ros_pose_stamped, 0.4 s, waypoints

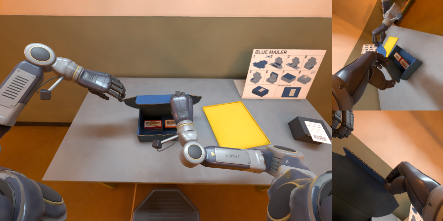R 470 -33 250, 85 5 -52, 51 16 85, 0, tips 15 39 123, 17 52 124, 3 50 125, -13 48 122, -27 48 109. L 472 218 258, 22 -22 -95, 21 96 -18, 51, tips 15 -14 124, 21 -80 125, 4 -81 125, -12 -81 122, -28 -83 109. Base. Head 0 53. Camera 106 1 655, 61 0 -80, 0 -100 0
right_pose: {position: {x: 0.4703, y: -0.0329, z: 0.2503}, orientation: {x: 0.558, y: 0.671, z: 0.333, w: 0.358}}
right_gripper: {position: 0.0000}
right_thumb: {thumb_x: 0.0152, thumb_y: 0.0390, thumb_z: 0.1234}
right_index: {index_x: 0.0168, index_y: 0.0515, index_z: 0.1239}
right_middle: {middle_x: 0.0028, middle_y: 0.0504, middle_z: 0.1247}
right_ring: {ring_x: -0.0129, ring_y: 0.0479, ring_z: 0.1218}
right_little: {little_x: -0.0266, little_y: 0.0477, little_z: 0.1089}
left_pose: {position: {x: 0.4722, y: 0.2175, z: 0.2580}, orientation: {x: 0.093, y: 0.983, z: -0.101, w: 0.121}}
left_gripper: {position: 0.0515}
left_thumb: {thumb_x: 0.0154, thumb_y: -0.0137, thumb_z: 0.1242}
left_index: {index_x: 0.0210, index_y: -0.0798, index_z: 0.1252}
left_middle: {middle_x: 0.0042, middle_y: -0.0806, middle_z: 0.1253}
left_ring: {ring_x: -0.0125, ring_y: -0.0812, ring_z: 0.1215}
left_little: {little_x: -0.0275, little_y: -0.0833, little_z: 0.1095}
base: {forward: 0.0000, left: 0.0000, turn_left: 0.000}
head: {pan: 0.001, tilt: 0.920}

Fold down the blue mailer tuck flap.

right_pose: {position: {x: 0.4236, y: -0.0354, z: 0.2253}, orientation: {x: 0.562, y: 0.672, z: 0.330, w: 0.353}}
right_thumb: {thumb_x: 0.0194, thumb_y: 0.0704, thumb_z: 0.1070}
right_index: {index_x: 0.0200, index_y: 0.0364, index_z: 0.1171}
right_middle: {middle_x: 0.0048, middle_y: 0.0403, middle_z: 0.1202}
right_ring: {ring_x: -0.0119, ring_y: 0.0432, ring_z: 0.1198}
right_little: {little_x: -0.0266, little_y: 0.0482, little_z: 0.1086}
left_pose: {position: {x: 0.4735, y: 0.2165, z: 0.2568}, orientation: {x: 0.089, y: 0.984, z: -0.100, w: 0.121}}
left_gripper: {position: 0.0520}
left_thumb: {thumb_x: 0.0154, thumb_y: -0.0136, thumb_z: 0.1242}
left_ring: {ring_x: -0.0125, ring_y: -0.0811, ring_z: 0.1215}
left_little: {little_x: -0.0276, little_y: -0.0832, little_z: 0.1095}
base: {forward: 0.0004, left: -0.0003, turn_left: 0.000}
